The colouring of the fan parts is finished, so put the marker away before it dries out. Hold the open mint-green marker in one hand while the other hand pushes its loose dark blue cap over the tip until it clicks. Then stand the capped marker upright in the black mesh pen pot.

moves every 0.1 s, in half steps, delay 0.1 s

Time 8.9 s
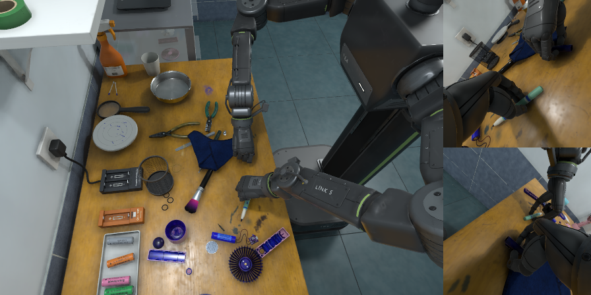C557 R521677359499600500512500401005t515525591i516548590m506536559r492534553l482533548e525608451 L521673325500600500595500468010t513475605i520453606m505452606r492466556l482467550e576578275

Rr500500498 Lt502482494i499507497m499508496l501500498
Ri501493498m500500497r500500498l500500498 Li499507497l501500498
Lm499508496r500500498l501500498
Rm500500498r500500498l500500498 Lr500500498
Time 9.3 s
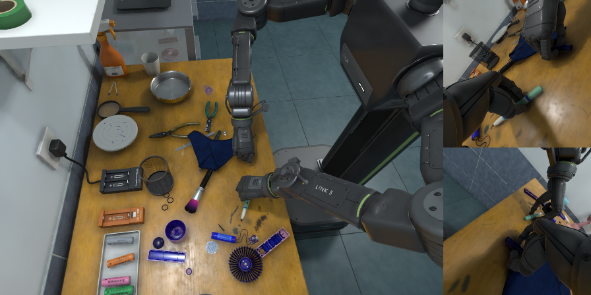C557 R521677359499600500512500401005t515525591i516548591m505536556r492534551l482533546e525608451 L521673325500600500595500468007t513473605i520453605m505453605r492466553l483467548e576578275

Lr500500498l500500498
Rm500501498r500501498l500501498
Lr500500498l500500498
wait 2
Rr500501499l500501500 Lr500499498l500499499
R502498501 L500496502
R502492501 L500490502
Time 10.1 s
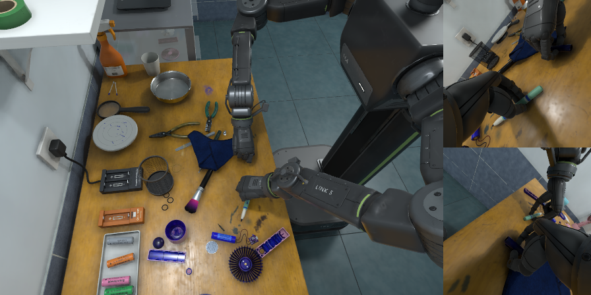C557 R521677359499600500512500401005t515525591i515548591m505537553r492535548l482535543e525608451 L521673325500600500595500468007t513473605i520453605m505453605r492466548l482466544e576578275

R500482502 L500482502500502502500
R499472502494500500500 L502476501503508503500i498508497r500499499l500499499
R494462500486500501500 L505468503508516506500
R486452493478500502500 L508460508511526510500
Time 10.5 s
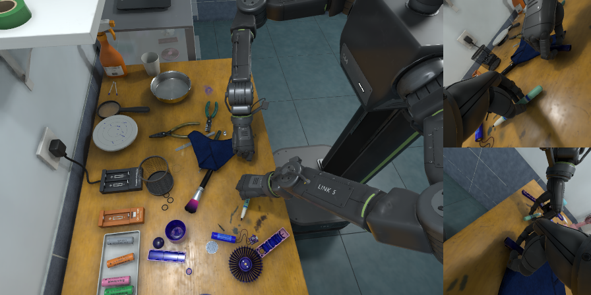C557 R520673359500600498512498401005t515525591i516548591m505537553r492535547l482535543e525607452 L521670325499600501594501466007t513472604i520453605m505453605r492465547l482465543e578576275

R474448488474500502500 L511454512513534511500
R466446480471500501500t501510494i501495498r499501499 L513452519516538513500
R459450477469500502500 L516450523516538513500
R454454472469500502500 L517452527516538513500
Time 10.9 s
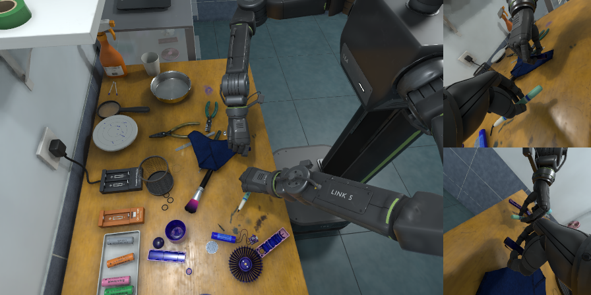C557 R515664355499598482512482402005t515525591i516548591m505537553r491536547l482535543e526608456 L522662328492599510584512447007t513472604i520453605m505453605r492465547l482465543e584572272

R452456473469500502500 L518452531516538513500
R449460472469500502500 L519456532516538513500
R449462470468500504500 L519458534516538513500
R449464468468500504500 L518458537516538513500
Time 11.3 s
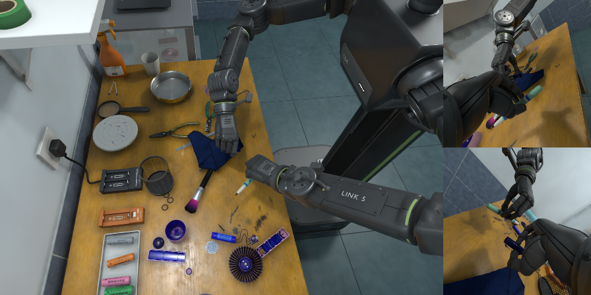C557 R506656349499593464513464407005t515525591i516549591m505537553r491536547l482535543e527614456 L525654334488597522568524431007t513472604i520453605m505453605r492465547l482465543e589570271

R450466467470500503500 L514460540517538512500
R451468469469502502500e513536460 L508462539517540512500
R455470470469502502500 L501466535516538513500
R462474472470502503500 L490474527516538515500
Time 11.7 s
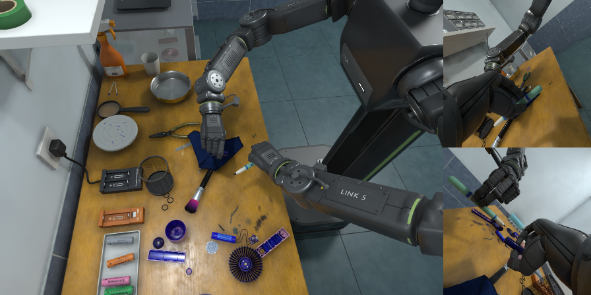C557 R497650342498585447513448416005t515525591i516549591m505537553r491536547l482535543e530622449 L527647341487593535547536420007t513472604i520453605m505453605r492465547l482465543e589570271

R474480478470500503500 L484482518516538515500
R488486486470500503500 L482490509518538514500t501485495r499499500
R499492494474500502500 L486494503515532511500
L494498501
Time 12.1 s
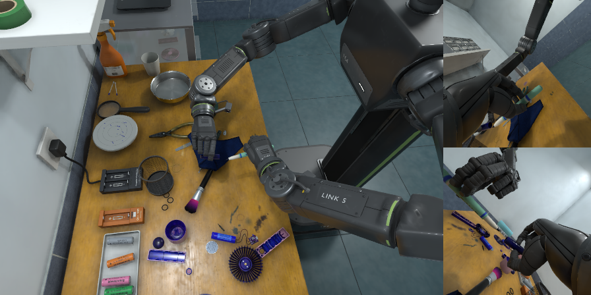C557 R492646338498573432514433427005t515525591i516549591m505537553r491536547l482535543e533628443 L524644344489588547523548415007t513472604i520453605m505453605r492464547l482465543e584573272

R504496501492502500500 L499498502503508503500
hold
R502498501
L502500501
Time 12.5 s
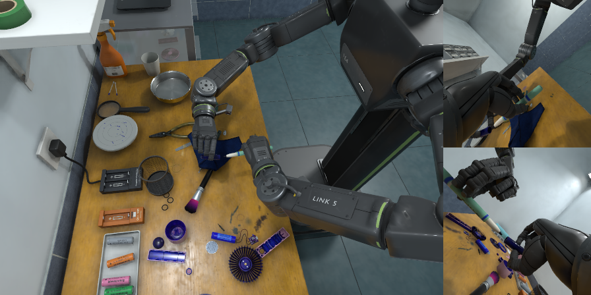C557 R493646337497570428514429431005t515525591i516549591m505537553r491536547l482535543e535631442 L523643344490586549517550415007t513472604i520453605m505453605r491464547l482465543e581574273

R502500501500498498500
R509498502501496496500
R513498503502494493500 L502498501
R517498504
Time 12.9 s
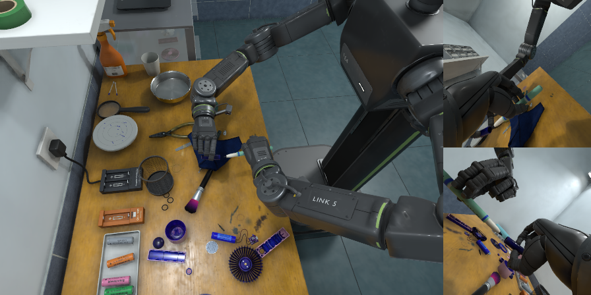C557 R493646337499570429513429430005t515525591i516549591m505537553r491536547l482535543e535631442 L523644344490586549517550415007t513472604i520453605m505453605r491464547l482465543e581574273

R517498504
R516498504
R514498505
R512498505
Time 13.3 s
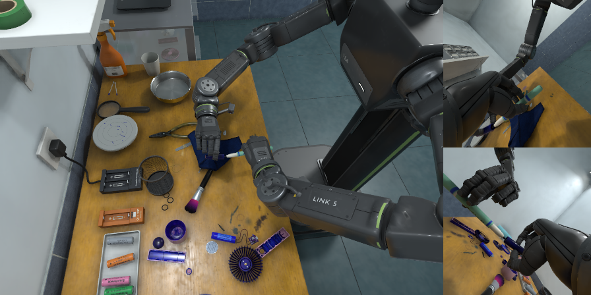C557 R496646338501571429513430430005t515525591i516549591m505537553r491536547l482535543e535632443 L523644344490586549517550415007t513472604i520453605m505453605r491464547l482465543e582574273

R510498506
R509498504
R507498502i500495499
hold
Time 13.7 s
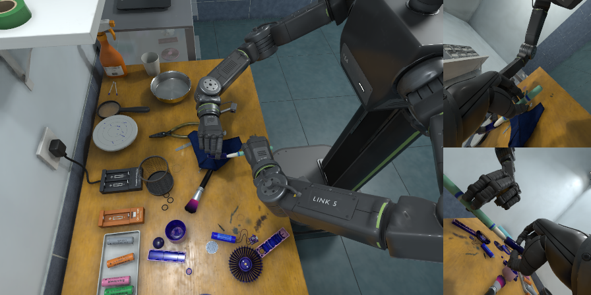C557 R497646338501571429513430430005t515525591i516549591m505537553r491536547l482535543e535632445 L523644344490586549517550415007t513472604i520453605m505453605r491464547l482465543e582574273

R504500501
R507498502
Ri501493497
hold
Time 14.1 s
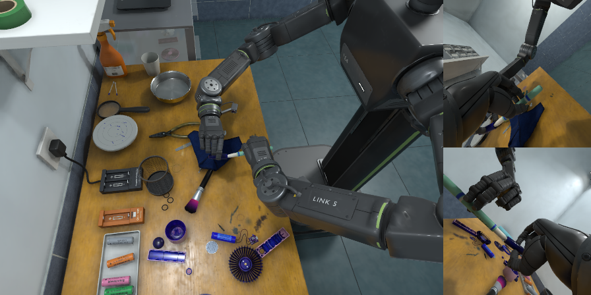C557 R498646338501571429513430430005t515526591i515549592m505537553r491536547l482535543e535632445 L523644344490586549517550415007t513472604i520453605m505453605r491464547l482465543e582574273

hold
hold
R503498505500502500500
R506498507500504498500
R506498507
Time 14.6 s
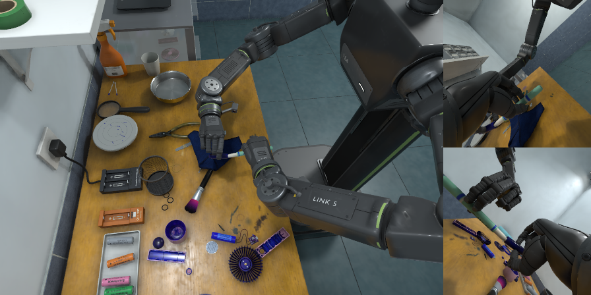C557 R498646338501571429513430430005t515526591i515549592m505537553r491536547l482535543e535632445 L523644344490586549517550415007t513472604i520453605m505453605r491464547l482465543e582574273

R507496504
hold
R505498503
R504500501
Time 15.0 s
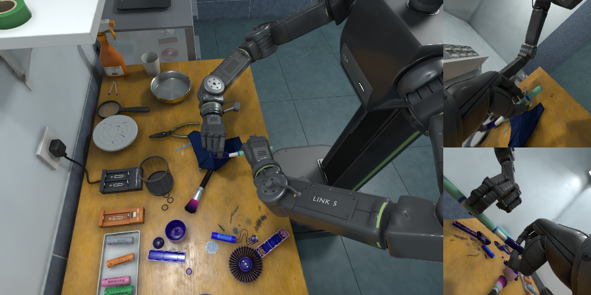C557 R499646339501571429511430430005t515526591i515549592m505537553r491536547l482535543e535633447 L523644344490586549517550415007t513472604i520453605m505453605r491464547l482465543e582574273

R504502499
R503502497 Lt500485495m500507497
R504502499e499498496
Re498496500
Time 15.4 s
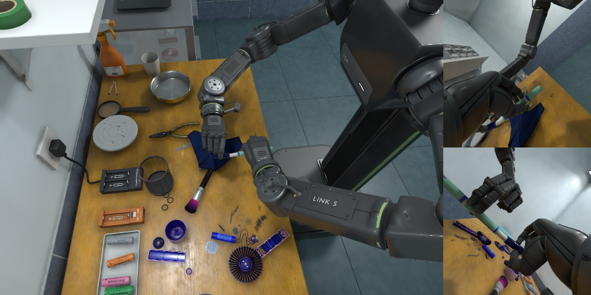C557 R499646339501571429511430430005t515526591i515549592m505537553r491536547l482535543e536633447 L523644344490586549517550415007t513472604i520453605m505453605r491464547l482465543e582574273

R505500503
R505498503500498498500
R505498503499496496500
R505498503
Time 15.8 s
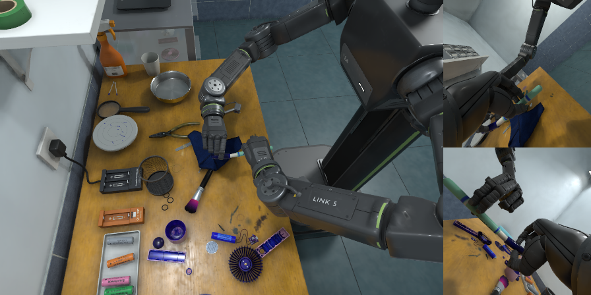C557 R500647338501571429511430430005t515526591i515549592m505537553r491536547l482535543e535633447 L523644344490586549517550415007t513472604i520453605m506453605r491464547l482465543e582574273

hold
R502498501500498500500
hold
hold
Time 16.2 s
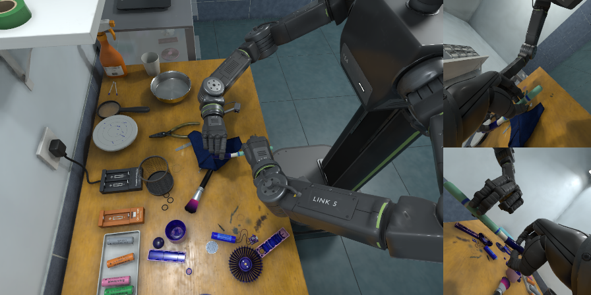C557 R500647339503570429511429430005t515526591i515549592m505537553r491536547l482535543e535633447 L523644344490586549517550415007t513472604i520453605m506453605r491464547l482465543e582574273

R502498501502500500500t500511494i501492497 Lt501483494i498509496m499508496
R505500503502498493500t501514492i502489495 Lt502477491i498512495m499511495
R507502504502496485500t501514491i502489494 Lt502476490
R511502501503492481500
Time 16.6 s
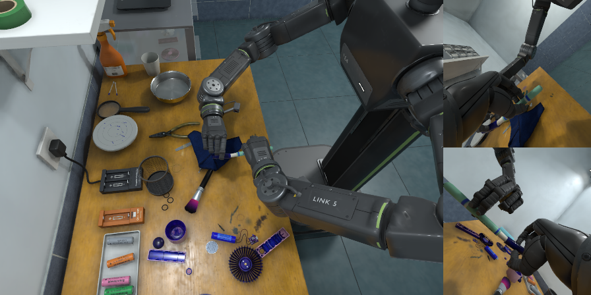C557 R500647339505571430511430430005t514526591i515549592m505537553r491536547l482535543e535632446 L523644344490586549517550415006t513472604i520453605m506453605r491464547l482465543e582574273

R511502501502488483500
R513500501502488491500i502489495 Lm498511494
R513500503500492500500
R514498505500494506500
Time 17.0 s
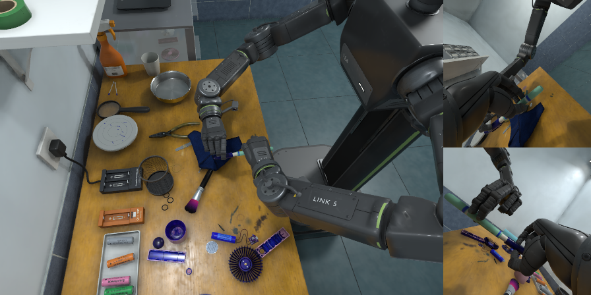C557 R502647339516571432508430429005t514526591i515549591m505537553r491536547l482535543e535632444 L523644344490586549517550415006t513472604i521454605m506453606r491464547l482465543e582574273

R514498505498494509500
R511498503
R509498502
R509498504
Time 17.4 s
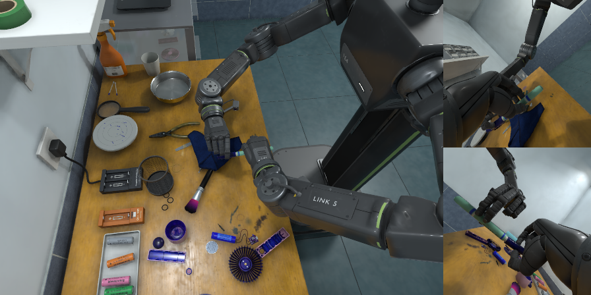C557 R504647339516571432514430430005t514526591i515549591m505537553r491536547l482535543e535632444 L523644344490586549517550415006t513472604i521454605m505453605r491464547l482465543e582574273

hold
R509500504
R509500504
R509498504
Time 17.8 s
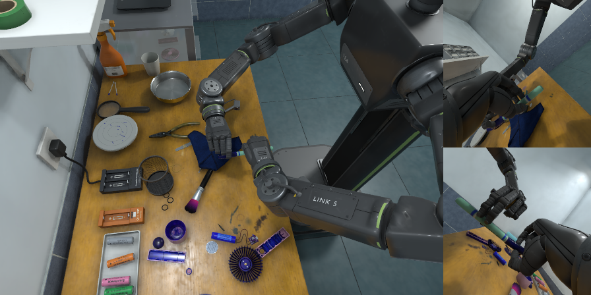C557 R505647339516571432514430430005t513526591i515549591m505537553r491536547l482535543e535632445 L524644344490586549517550415006t513472604i521454605m505453605r491464547l482465543e582574273

R509498504
R511498503
hold
R511498501
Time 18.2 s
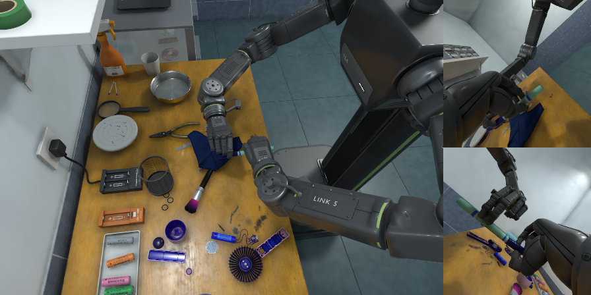C557 R506647340516571432514430430005t512526591i515549592m505537553r491536547l482535543e535633446 L524644344490586549517550415006t514472604i521454605m505453605r491464547l482465543e582575273

R502498501 L502498501500500500500
hold
Rt504514490
R502498501
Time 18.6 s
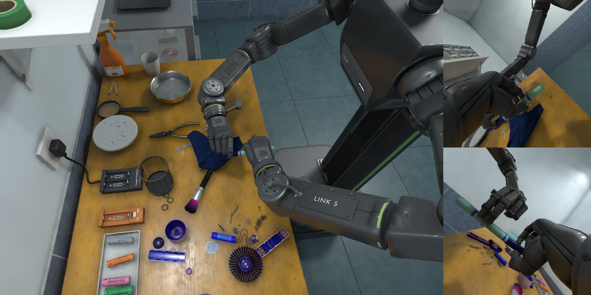C557 R506647340516571432514430430005t513526591i515549592m505537553r491536547l482535543e535633446 L524644344490586550517551415006t514472604i521454605m505453605r491464547l482465543e582575273

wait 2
Rt503515489 Lt501475489i496513494m499512494
R504498501t503516489i502488495 Lt502474488m499512493
R507498502
R509498502i502487494
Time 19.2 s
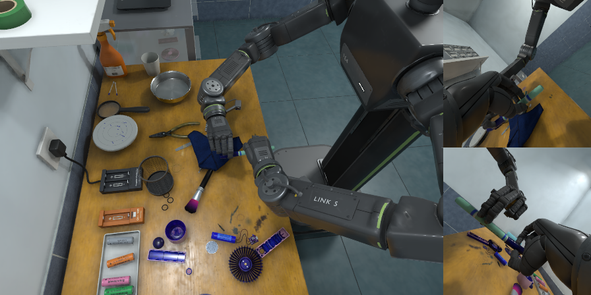C557 R506647339516571432514430430004t514526591i516549592m505537553r491536547l482535543e535633446 L524644344490586550517551415005t514472604i521454605m507454605r491464547l482465543e582575273

hold
R509498502t503516490i502485492
hold
R509498504
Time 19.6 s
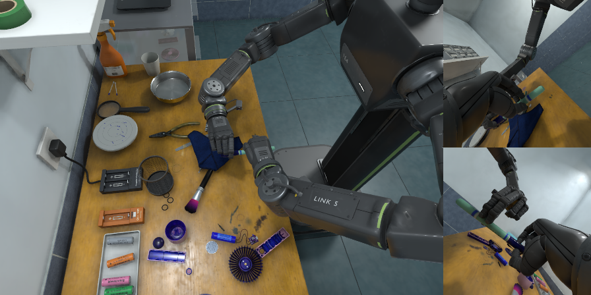C557 R506647340516571432514430430002t513528589i515548592m505537553r491536547l482535543e536633446 L524644344490586550517551415005t514471604i521454605m507453605r491464547l482465543e582575273

hold
R509498504
R509498502
R511498501
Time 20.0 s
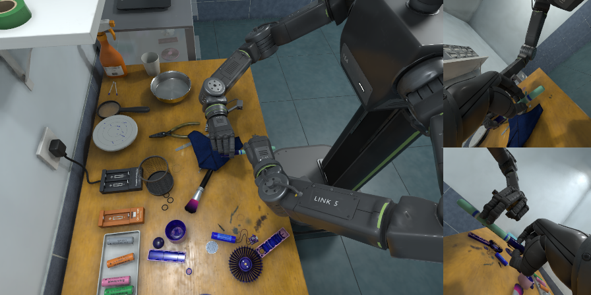C557 R507647340516571432514430430002t513528590i515548592m505537553r491536547l482535543e536633447 L524644344491586550517551415005t514471604i521454605m507453605r491464547l482465543e582575273

R511498501
R511498503
hold
hold
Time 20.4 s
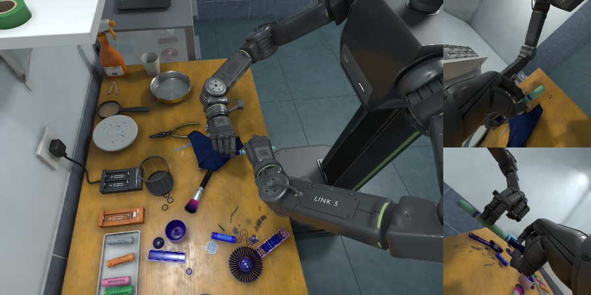C557 R508647340516571432514430430002t512528590i515548592m505537553r491536547l482535543e536633447 L525644344491586550517551415005t515471604i521454605m507453605r491464547l482465543e582575273

R509498502
hold
hold
Rt505515492i503485491 Lt500475489m497514493
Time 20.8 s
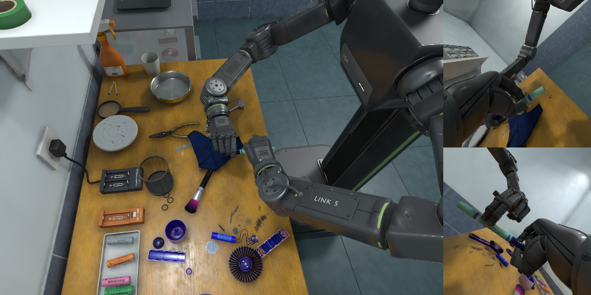C557 R508647340516571432514430430000t513531588i515546593m505538553r491536547l482535543e536634447 L525644344491586550517551415005t515471604i521453605m508452606r491464547l482465543e582575273

Rt505514493i503486491 Lt499482493i497510496m497511495
Rt505512494i503488492 Lt500495499i499503499m499503499
Rt505511495 Lt500501500i500499500m499500500
Ri502489493 Lt500501500i500499500m500499500
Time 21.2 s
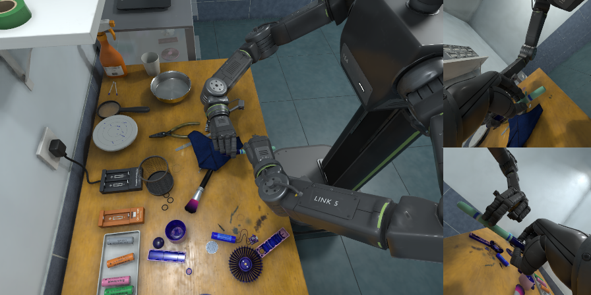C557 R508647340516571432514430430000t513531588i515546593m505538553r491536547l482535543e536634447 L524644344490586550517551415007t515472604i521453605m507452606r491464547l482465543e582574273

Rt504510495 Lt500502500i500498500m500498499
Rt504510495 L500500502t500503500i500497500m500498499
Lt499506500i500493500m500493499r500500501l500500501
Rt503509496i501489492 Lt498511500i500487499m499487499r500502503l501502502
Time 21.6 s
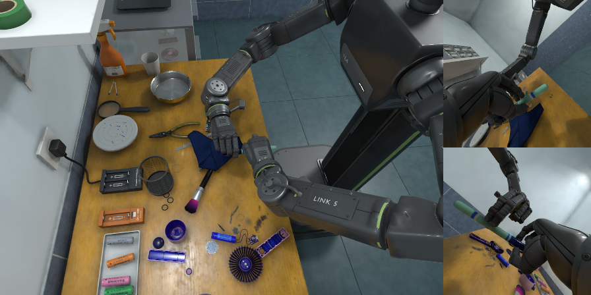C557 R509647340516571432514430430000t515531588i517546593m505538553r491536547l482535543e536634448 L524644344490586550517551415012t515474604i521449605m508448606r491464547l482465543e582574273

Lt498515500i500481499m498482499r500502505l500501502
Rt500508497 Lt499511500i499485499m498489500r500501503l500501504
Rt499507498i502490493 Lt499506500i499494500l500501504
Lr500500502l500500502
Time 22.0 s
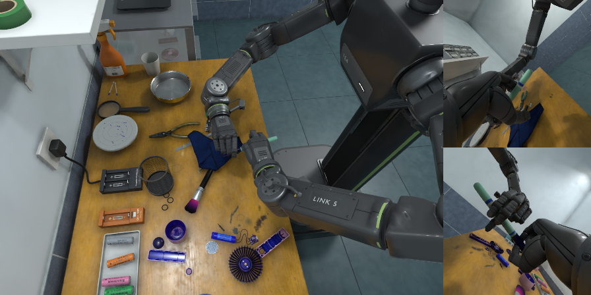C557 R509647340516571432514430430000t516533588i516544592m505538552r491536547l482535543e536634448 L524644344490586550517551415044t513488604i521430604m506432605r491466551l482466547e582575273

Li500502501m500501500l501500501
Ll501500501
L502494500r500500502
L504484493l500500501
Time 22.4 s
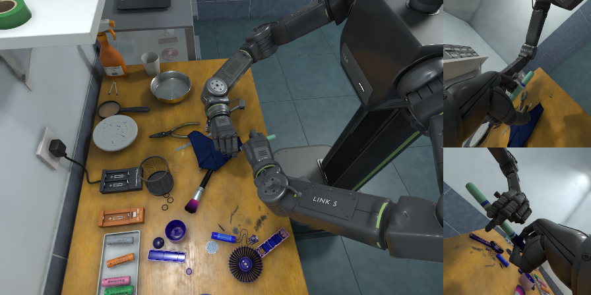C557 R509647340516571432514430430000t515533588i516544592m505538553r491536547l482535543e536634448 L524644344490586550517551415044t513489604i520432605m506432605r491466553l482467549e582575273

L507470480r500500502l500500501
L510456465
R500496502501500504500 L512448450
R498488500502504516500 L515448436
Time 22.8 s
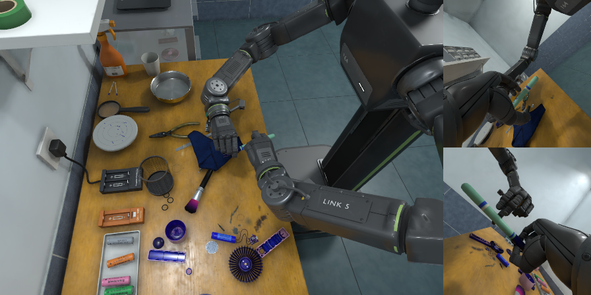C557 R509647340516571432514430430000t515533588i517544592m505538553r491536547l482535543e536634448 L525638339490586550517551416044t513489604i520432605m506432605r491466555l482467550e586572272

R494478500502506531500 L517450428
R487468499502508541500 L518456423
R481462497503508543500t502508497 L518462425
R474460496504510542500 L516470432
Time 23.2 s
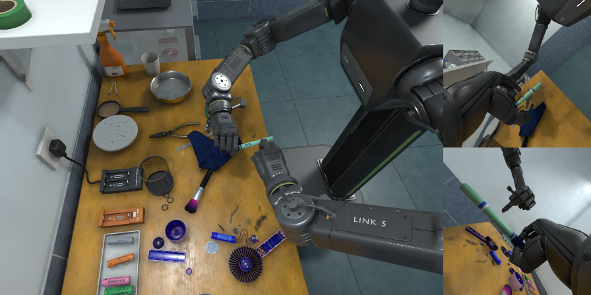C557 R506644339500574432524434429000t515533588i517544592m505538553r491536547l482535543e535631449 L528630326489586550517551416044t513489604i520432605m506432605r491466555l482467550e596570269

R470458495504510542500e479456505 L514478443
R468458496503508545500e478454503 L512486458
R466460494503508545500e479456497 L509490471
R466462494503508543500e483462496 L506494484
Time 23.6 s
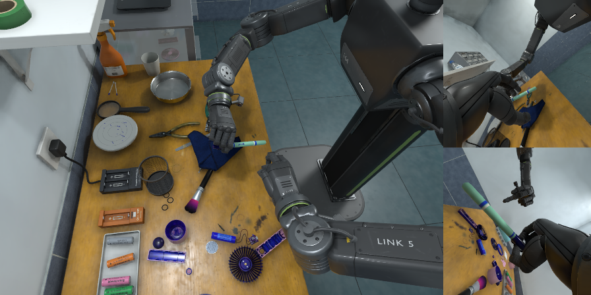C557 R500636338476571434537444426000t516533588i517544592m505538553r491536547l482535543e531624451 L530626316490586550517551416044t513489604i520432605m506432605r491466555l482467550e603571268

R466462494504510542500e484462494
R466462494504510542500e486462493
R463464493505510544500i501491494e487464491
R461466493503508545500e489466488
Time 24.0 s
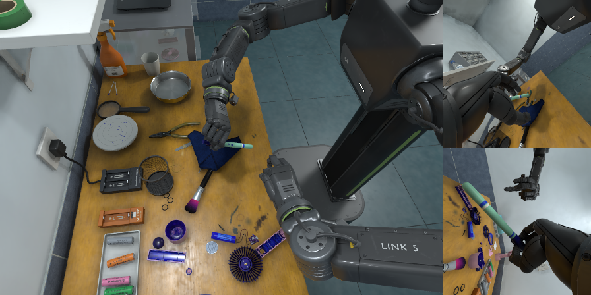C557 R492630337454564438546457422000t516533588i517544592m505538553r491536547l482535543e528617450 L531626315490586550517551416044t513489604i520432605m506432605r491466555l482467550e604571268

R461468491503508545500e490468486
R461468491503510543500e493472487
R459472492504510542500e494476483
R457474494504510542500e493478481
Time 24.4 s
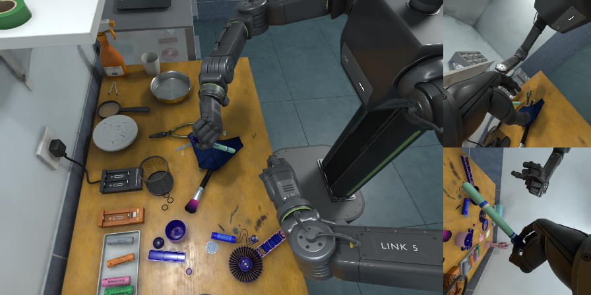C557 R484624335435549442551472419000t516533588i517544592m505538553r491536547l482535543e526611448 L531626315490586550517551415044t513489604i520432605m506432605r491466555l482467550e604571268

R457476492505510544500e497486478
R457478492503510545500e498494474
R454480491503508543500e501502471
R452484491503508543500t502508496e502506468
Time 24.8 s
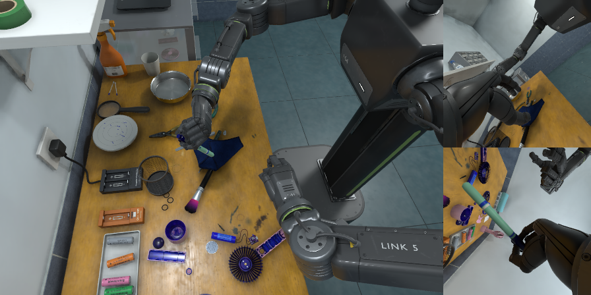C557 R475619333421530447552488415000t516533588i517544592m505538553r491536547l482535543e525608445 L531626315490586550517551415044t513489604i520432605m506432605r491466555l482467550e604571268

R451486492504510542500e504508466
R452490491505510544500
R453494493503510545500
R459498494503510545500
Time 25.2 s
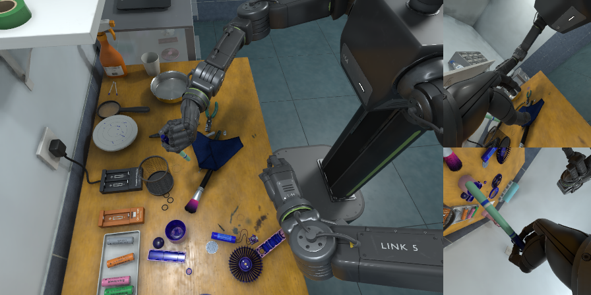C557 R465616331413509452549504413000t516534588i517544592m505538553r491536547l482535543e526609439 L531626315490586550517551415044t513489604i520432605m506432605r491466555l482467550e604571268

R466502496503510543500
R475506498503510543500
R483506498504510540500
R492504500502506526500
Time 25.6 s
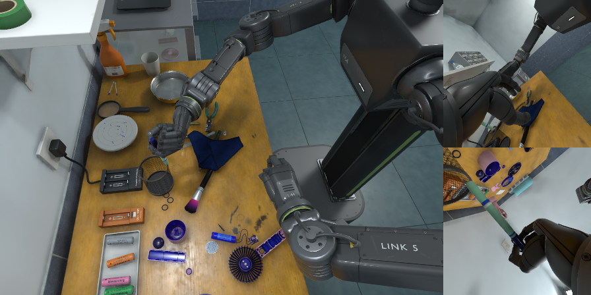C557 R459616330411486456541517410000t516534588i517544592m505538553r491536547l482535543e528614433 L531626315490586550517551415044t513489604i520432605m506432605r491466555l482467550e604571268

R499502502501504512500
hold
hold
R502498501
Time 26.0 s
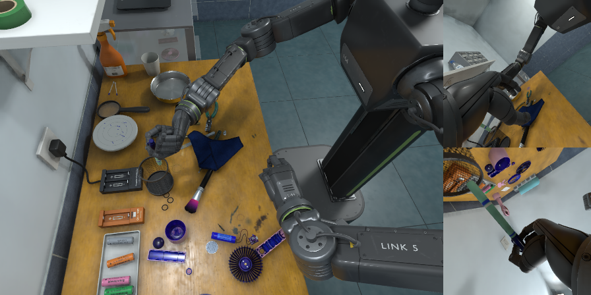C557 R458616329412478458537521410000t516534588i517544592m505538553r491536547l482535543e530618431 L531626315490586550517551415044t513489604i520432605m506432605r491466555l482467550e604571268

hold
R500498500500502502500
R490504494501508506500
R481518488501514510500
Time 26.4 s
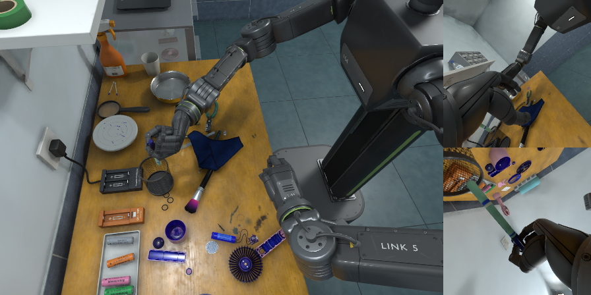C557 R458616329412478459537522409000t516534588i517544592m505538553r491536547l482535543e530618430 L531626315490586550517551415044t513489604i520432605m506432605r491466555l482467550e604571268

R481542488501518512500
R488568493502518510500
R497584497501514506500
R502588500e524514463
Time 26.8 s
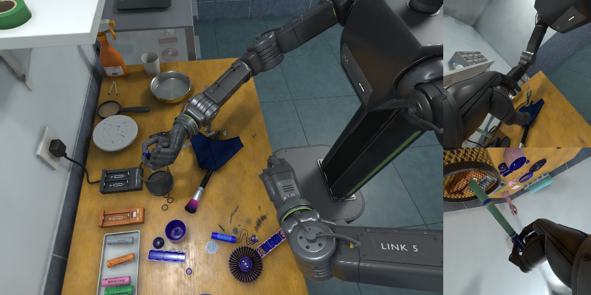C557 R454625327410472467526525407000t516534588i517544593m505537553r491536547l482535543e535623421 L531626314490586550517551415044t513489604i520432605m506432605r491466555l482467550e604571268

R504578501
R501564506
R501546506
R503530503
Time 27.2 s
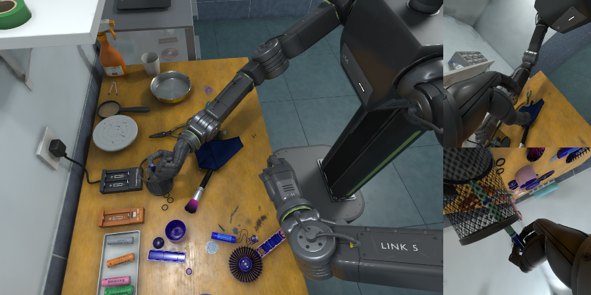C557 R454639327409472470524525406000t516534588i517544593m505537553r491536547l482535543e538626416 L531626315490586550517551415044t513489604i520432605m506432605r491466555l482467550e604571268

R503514503
hold
hold
Rt503508496
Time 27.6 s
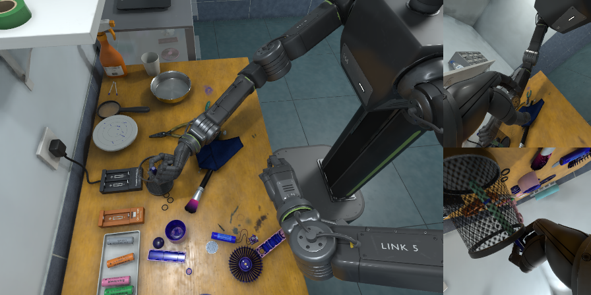C557 R454642327409472470524525406000t516534588i517544593m505537553r491536547l482535543e539625413 L531626315490586550517551415044t513489604i520432605m506432605r491466555l482467550e604571268

hold
hold
hold
R505496503
